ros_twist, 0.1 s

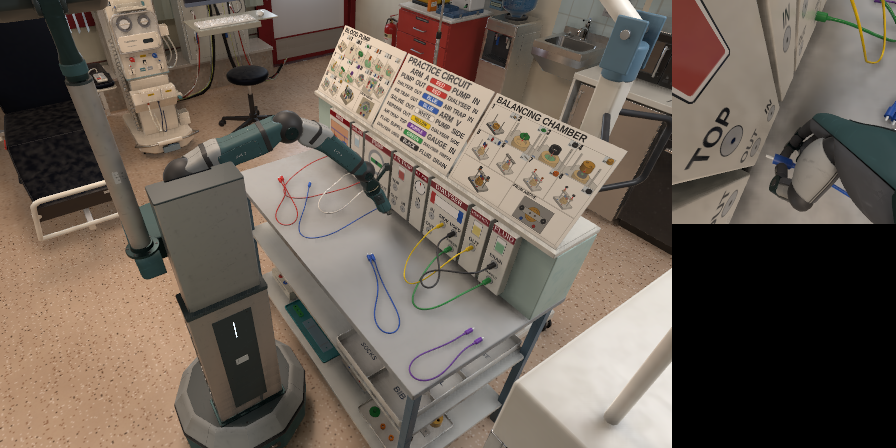R -10 -709 913, 53 -48 -70, -80 -1 -60, 1, tips 17 34 107, 19 55 108, 6 45 63. Base. Camera -1102 183 1978, 66 -40 -64, -52 -85 0

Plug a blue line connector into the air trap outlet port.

twist: {linear: {x: -0.001, y: -0.006, z: -0.006}, angular: {x: 0.03, y: 0.01, z: 0.01}}
gripper: {position: 0.000}
thumb: {thumb_x: 0.000, thumb_y: 0.000, thumb_z: 0.000}
index: {index_x: 0.000, index_y: 0.000, index_z: 0.000}
middle: {middle_x: 0.000, middle_y: 0.000, middle_z: 0.000}
cmd_vel: {linear: {x: 0.000, y: 0.000}, angular: {z: 0.00}}
